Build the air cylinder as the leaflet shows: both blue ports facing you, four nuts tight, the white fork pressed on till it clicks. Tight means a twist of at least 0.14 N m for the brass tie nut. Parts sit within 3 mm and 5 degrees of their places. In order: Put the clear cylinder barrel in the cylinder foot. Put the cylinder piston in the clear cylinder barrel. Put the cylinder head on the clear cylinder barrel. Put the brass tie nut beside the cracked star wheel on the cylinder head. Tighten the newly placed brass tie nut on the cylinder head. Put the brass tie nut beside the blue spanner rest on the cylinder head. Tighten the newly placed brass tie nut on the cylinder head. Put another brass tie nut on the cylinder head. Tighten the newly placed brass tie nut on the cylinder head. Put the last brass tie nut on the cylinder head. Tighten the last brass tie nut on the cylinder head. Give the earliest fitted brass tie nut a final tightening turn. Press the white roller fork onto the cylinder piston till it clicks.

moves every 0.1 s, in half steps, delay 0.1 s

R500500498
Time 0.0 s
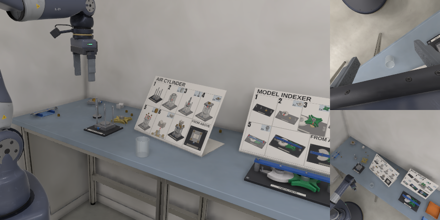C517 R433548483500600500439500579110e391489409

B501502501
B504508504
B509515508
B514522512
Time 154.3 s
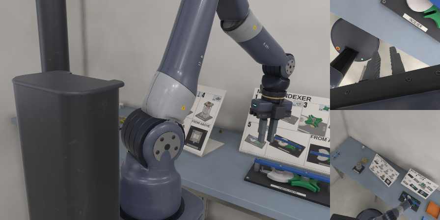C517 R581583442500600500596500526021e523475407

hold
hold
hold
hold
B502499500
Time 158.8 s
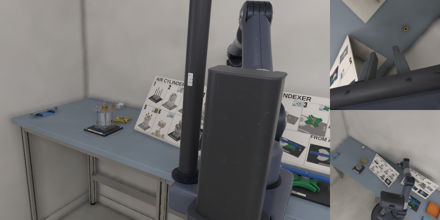C517 R582587567500600499461501592032e574492488

R495576570502470500500
R497586546502478500500
R499588528502488500500
R501578514502494500500
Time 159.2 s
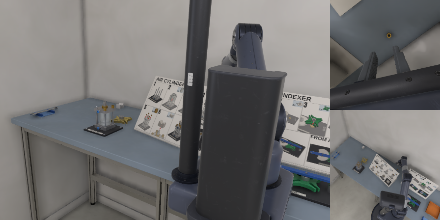C517 R581604581500600499443500582032e574509503

R501562506502496500500
R502536500
R502516498
hold
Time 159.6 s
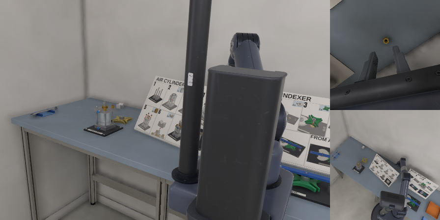C517 R581615583500600500441500581032e574517508

hold
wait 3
R503498494
hold
R500496496
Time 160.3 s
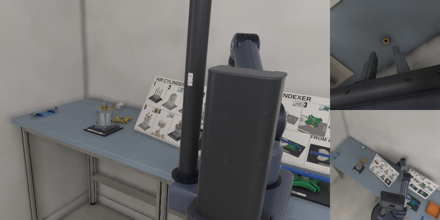C517 R581616583500600500441500581032e574517508

hold
hold
R496520498500508500500
R490540499500514500500
R490550499500512500500
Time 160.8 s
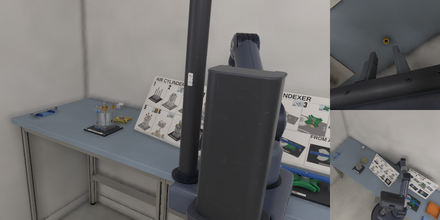C517 R581616583500600500442500581032e574518509

R496546498500508500500
R498538498
R500528498502502500468
R500518498
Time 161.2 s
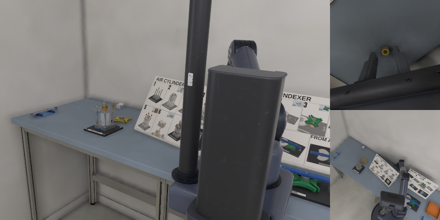C517 R579628583500600499449500586032e573524512

hold
hold
hold
hold
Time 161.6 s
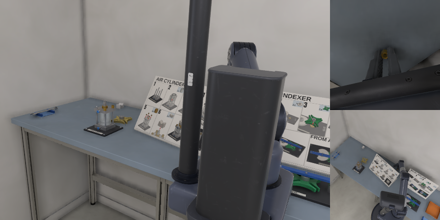C517 R579631583500600500449500586013e573525512

hold
R502464496500494500500
R502426496500488500500
R501394494500482500500
R501380490500476500500
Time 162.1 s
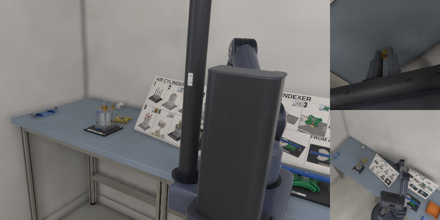C517 R579625583500600500446500584012e573520510

R504370480500468500500
R509376469498462500500
R515388447498450500500
R522402424500436500500
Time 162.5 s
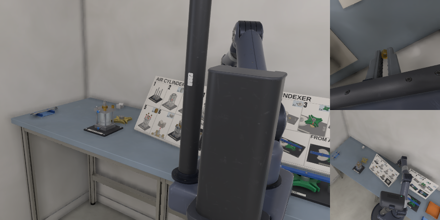C517 R580595579500600501427500568012e573505501

R528430400500426500500
R534456383498418500500
R536482377498414500500
R539496375498412500500
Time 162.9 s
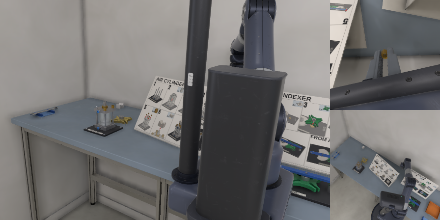C517 R586580559500600501402500520012e575487482

R543504376498408500500
R544508382500408500500
R545510388500406500500
R545512396500408500500
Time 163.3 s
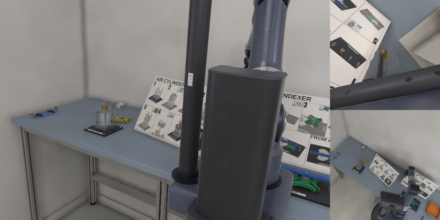C517 R595580532500600501412500452012e577476463

R546514400498408500500
R548514402498406498500
R547516408500408498500
R549516408500406500500
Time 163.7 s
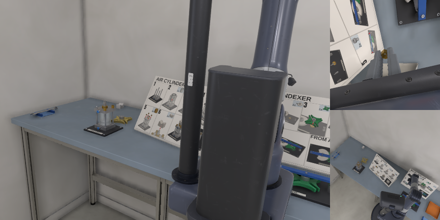C517 R603583512499600500456500410012e578472449

R549516410500406500500
R546516418500412498500
R537514435500430498500
R527510452498448500500
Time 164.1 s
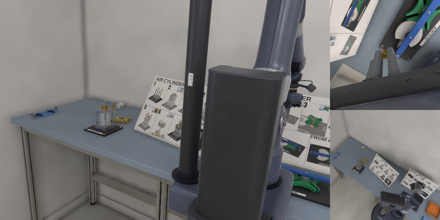C517 R615587491500600501533501406012e578471441

R515504475498472500500
hold
hold
hold
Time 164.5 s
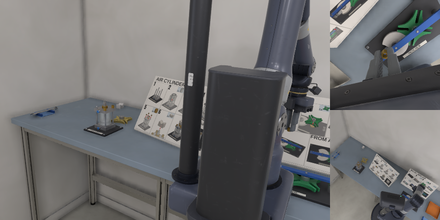C517 R618588484500600500555500416012e578470440

hold
hold
R500502502
hold
hold
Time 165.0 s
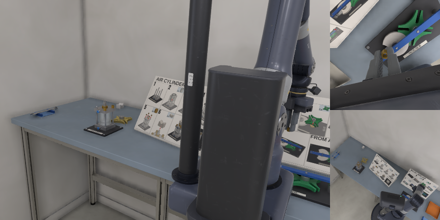C517 R618588484500600500555500416012e578470440

hold
hold
B495503500
B487508500
B477514500
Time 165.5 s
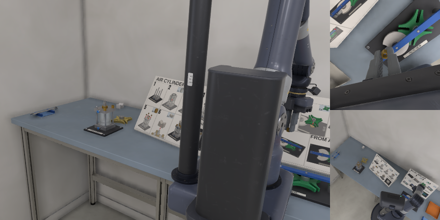C517 R617589484499600500555500416012e578470440

B468520500
B461524500
B455529500
B450531500
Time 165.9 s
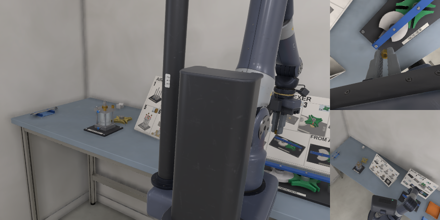C517 R601589475500600500555500416012e564470432

B446533499
B444535499
B446534500
B446533500
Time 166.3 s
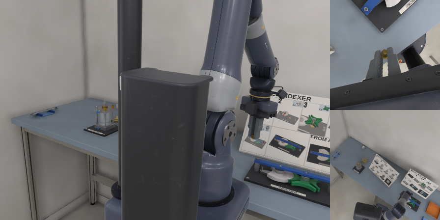C517 R579588464500600500555500416012e540470420

B450531500
B454529500
B461525500
B469519500
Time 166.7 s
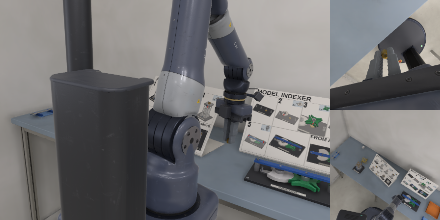C517 R553588451500600500555500416012e516470408

R506500501500500500500 B476515500
R504500500 B485509500
B495504500
B501504500
